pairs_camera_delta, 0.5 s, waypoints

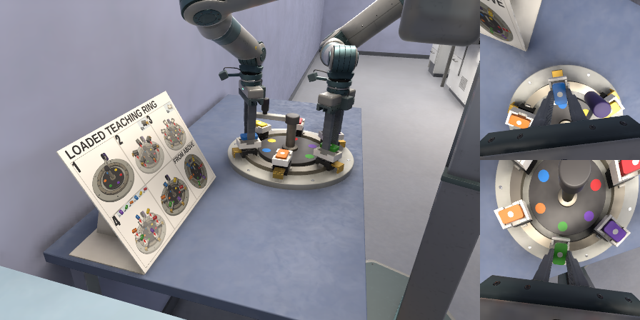R 280 -51 1064, -1 89 46, 73 -31 61, 31. L 31 -88 1131, -1 89 46, -23 -45 86, 31. Base. Camera 546, 1 -89 -46

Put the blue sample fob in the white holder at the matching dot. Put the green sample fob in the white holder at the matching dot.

R: position x=-2 y=+12 z=+7 rotation rx=+0.0 ry=+0.4 rz=+0.1 grip=-9 | L: position x=-1 y=+12 z=+7 rotation rx=-0.3 ry=+0.8 rz=+0.4 grip=-9 | base forward=+0 left=+0 turn_left=+0.0
